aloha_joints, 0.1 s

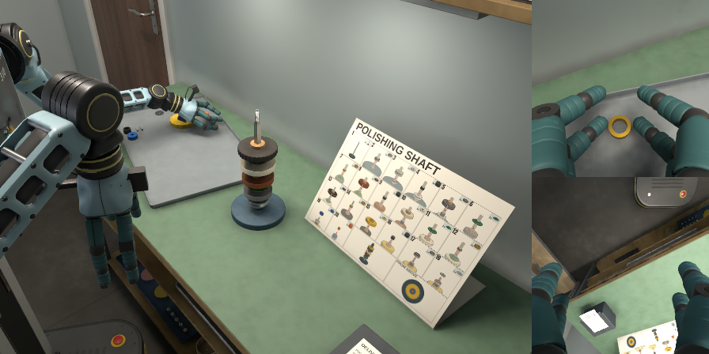R joints 49 81 -22 127 -77 115 135, 339 -332 353, 0 0 -100, 0 100 0, 112, tips 19 -66 131, 19 66 131, -19 66 131, -19 -66 131. L joints 5 30 22 62 78 -37 27, 553 548 39, 87 -1 -50, -1 -100 0, 30, tips 19 24 130, 19 -22 130, -19 -21 130, -19 22 130. Torso joints 743. Base. Camera 453 -816 812, 16 78 -60, 98 -20 0
[0.085, 0.524, 0.392, 1.090, 1.353, -0.644, 0.473, 0.27, 0.019, 0.024, 0.130, 0.019, -0.022, 0.130, -0.019, -0.021, 0.130, -0.019, 0.022, 0.130, 0.856, 1.422, -0.376, 2.221, -1.343, 2.013, 2.361, 1.00, 0.019, -0.066, 0.131, 0.019, 0.066, 0.131, -0.019, 0.066, 0.131, -0.019, -0.066, 0.131, 0.743, 0.000, 0.000, 0.000]

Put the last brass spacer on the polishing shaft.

[0.099, 0.515, 0.392, 1.057, 1.368, -0.638, 0.435, 0.35, 0.019, 0.027, 0.131, 0.019, -0.028, 0.131, -0.019, -0.027, 0.131, -0.019, 0.028, 0.131, 0.855, 1.423, -0.376, 2.221, -1.343, 2.013, 2.361, 1.00, 0.019, -0.066, 0.131, 0.019, 0.066, 0.131, -0.019, 0.066, 0.131, -0.019, -0.066, 0.131, 0.743, 0.000, 0.000, 0.000]
